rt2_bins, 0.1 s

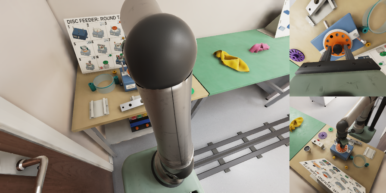R 494 29 119, 0 -1 -100, 46 89 0, 40. Base. Camera 4 128 485, 59 -18 -79, -29 -96 0

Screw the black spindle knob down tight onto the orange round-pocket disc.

0 128 128 128 128 128 128 162 128 128 128
